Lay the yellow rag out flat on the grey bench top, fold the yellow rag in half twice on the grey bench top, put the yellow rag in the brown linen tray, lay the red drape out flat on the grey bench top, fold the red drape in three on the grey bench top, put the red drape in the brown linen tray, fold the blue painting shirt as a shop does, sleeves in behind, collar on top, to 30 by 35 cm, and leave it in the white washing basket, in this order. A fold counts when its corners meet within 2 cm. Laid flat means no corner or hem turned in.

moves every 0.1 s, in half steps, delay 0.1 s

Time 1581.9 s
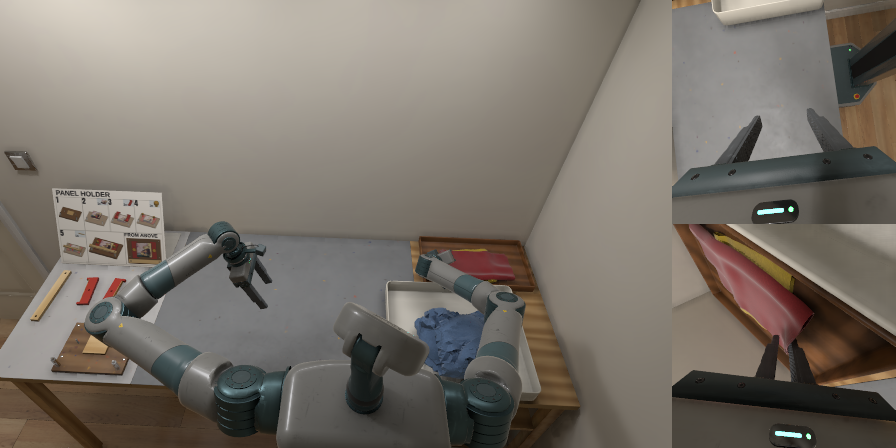C544 R616826539548558566421562504019e623755426 L449776455534594499496500400084e365732400

hold
hold
hold
hold
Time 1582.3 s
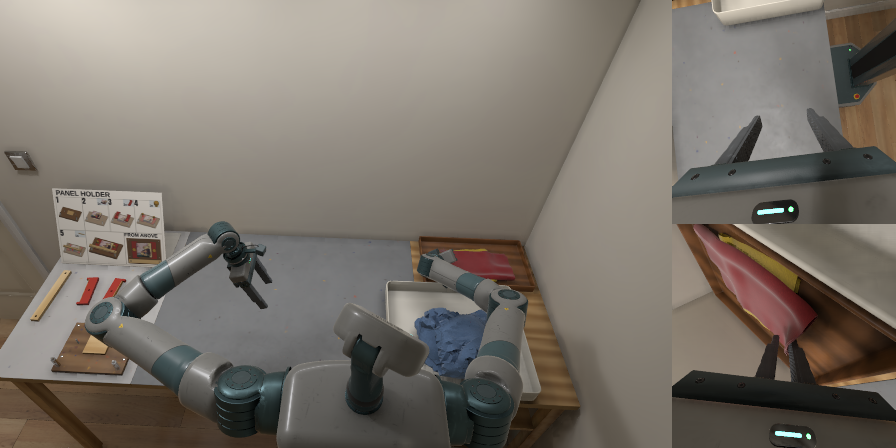C544 R617825539548558566421562504019e624753426 L450776455534594499496500400084e365732400

hold
hold
R501498499
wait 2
R499494499
R491492498e489488509
R481486497e487478515
R471482496e484468521
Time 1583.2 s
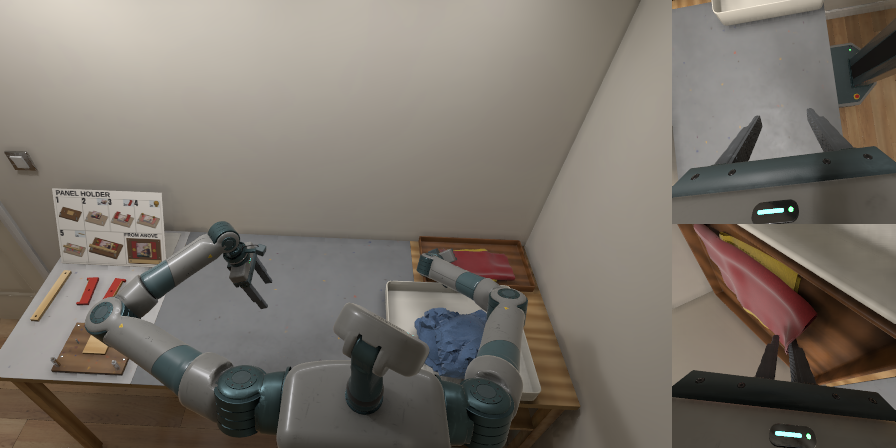C544 R615824539548558566421562504019e623752427 L450776455534594499496500400084e365732400

R466480496e481466524
R467476497
R467474497
R467472494
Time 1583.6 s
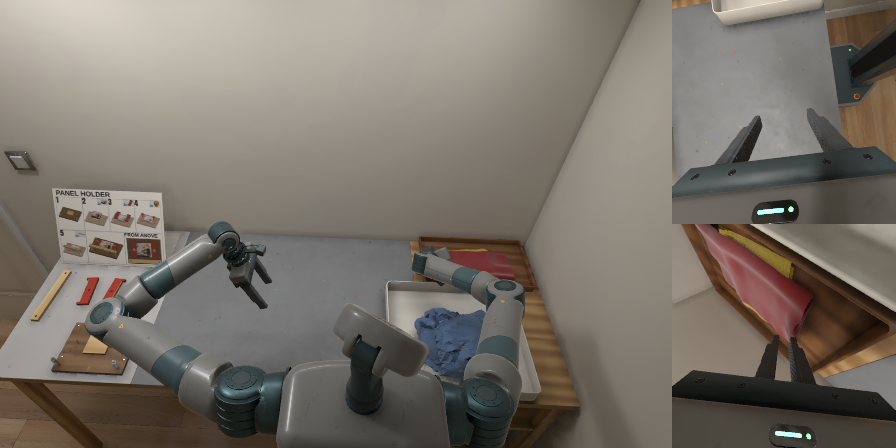C544 R610821539548557566421562504019e621747430 L449776455534594499496500400084e365732400

R471470493
R476466494
R480464492
R483464492
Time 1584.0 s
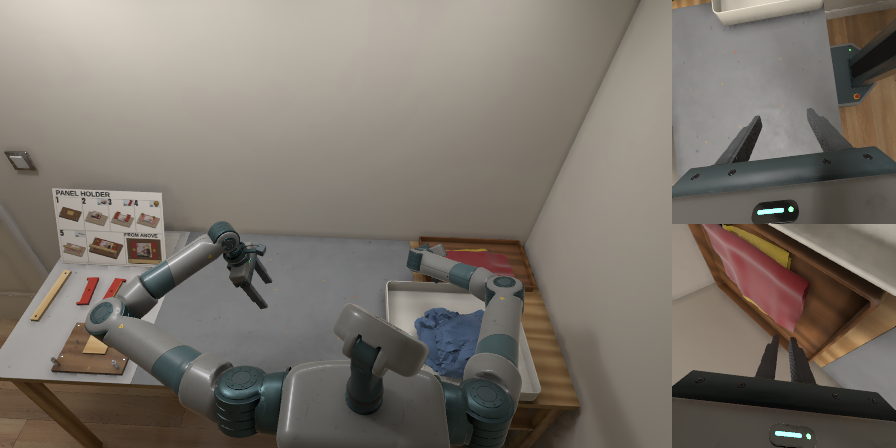C544 R606817538548558566421562504019e621745431 L450776455534594499496500400084e365732400

R488470492
R493478493
R497486494
hold
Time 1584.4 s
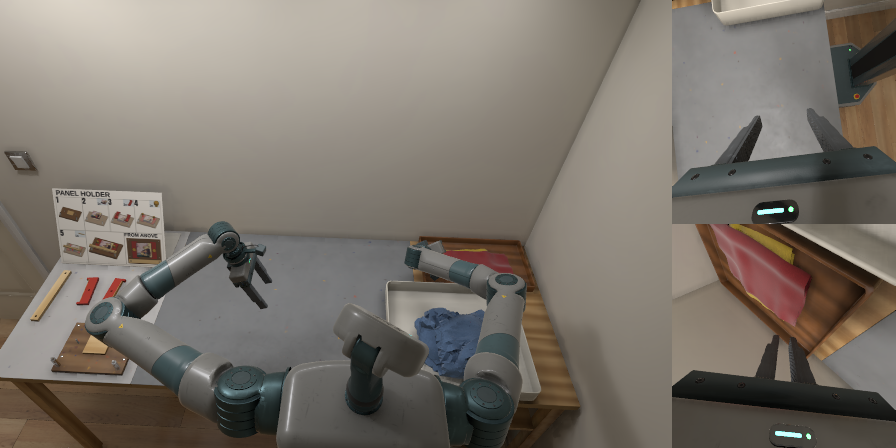C544 R603812537548558566421562504019e622742431 L450776455534594499496500400084e365732400

hold
hold
R503484494496498502540
R505466488493494502540
R510436480487488505531
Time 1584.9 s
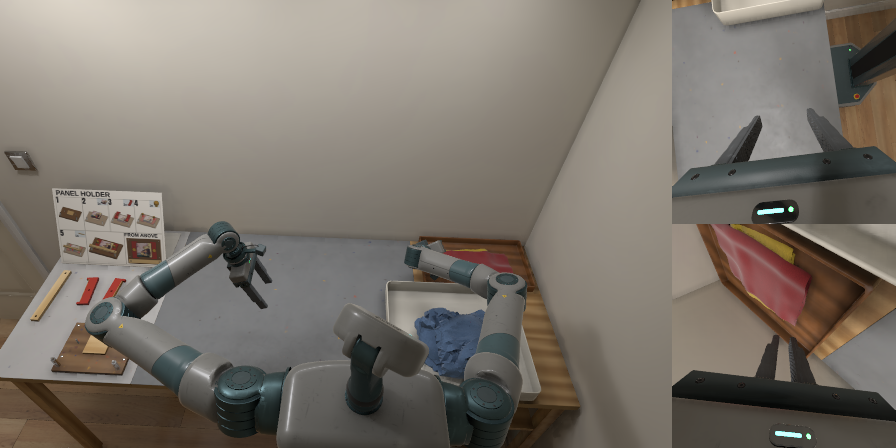C544 R603812537548558566421562503030e622742431 L449776455534594499496500400084e365732400

R518416471482482505500e561428480
R525400463478478507500
R529396459473474506500
R533400455471472506500
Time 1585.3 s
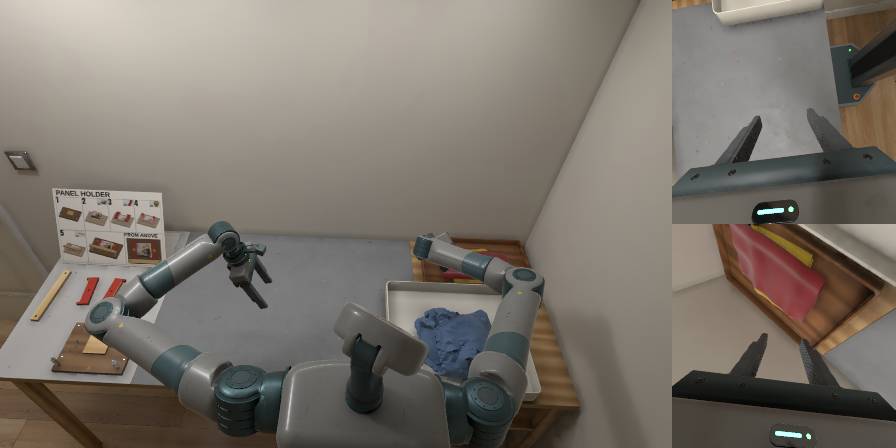C544 R606798533540566564420559489061e635728426 L450776455534594499496500400084e365731400

R536404454471470506500
R543410450471466506500
R550414445472464504500
R561420436472464504500
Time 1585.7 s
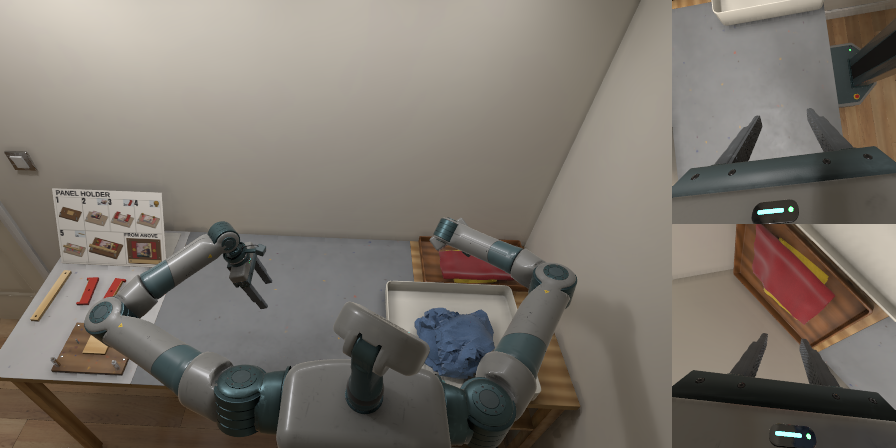C544 R611785527529575559422554469061e644719420 L450776455534594499496500400084e365731400

R565426429475462504500
R567436426478462504500
R570446426478460504500
R574456424479460502500
